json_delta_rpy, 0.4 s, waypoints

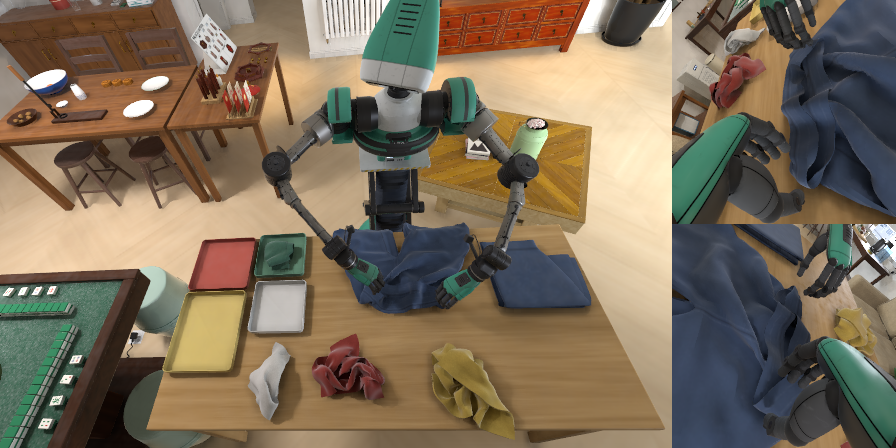R 512 -133 61, 0 0 -100, 34 94 0, 46, tips 15 16 124, 21 77 125, 4 77 125, -12 78 121, -28 80 109. L 572 135 64, -1 0 -100, -34 94 0, 46, tips 15 -16 124, 21 -77 125, 4 -77 125, -12 -78 121, -27 -80 109. Base. Camera 1058 -147 1108, -61 -8 -79, -1 100 -9

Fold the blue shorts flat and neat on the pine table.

{"right": {"position": {"x": -0.5, "y": 1.0, "z": -37.1}, "rotation": {"roll": 0.0, "pitch": -0.3, "yaw": -0.1}, "thumb": {"thumb_x": 0.1, "thumb_y": -0.3, "thumb_z": 0.0}, "index": {"index_x": 0.0, "index_y": 0.1, "index_z": 0.0}, "middle": {"middle_x": 0.0, "middle_y": 0.1, "middle_z": 0.0}, "ring": {"ring_x": 0.0, "ring_y": 0.2, "ring_z": 0.0}, "little": {"little_x": 0.0, "little_y": 0.2, "little_z": 0.0}}, "left": {"position": {"x": 0.4, "y": -1.5, "z": -36.0}, "rotation": {"roll": 0.4, "pitch": -0.2, "yaw": 0.3}, "thumb": {"thumb_x": 0.1, "thumb_y": 0.3, "thumb_z": 0.0}, "index": {"index_x": 0.0, "index_y": -0.2, "index_z": 0.0}, "middle": {"middle_x": 0.0, "middle_y": -0.1, "middle_z": 0.0}, "ring": {"ring_x": 0.0, "ring_y": -0.5, "ring_z": 0.0}, "little": {"little_x": 0.1, "little_y": -0.2, "little_z": 0.0}}}
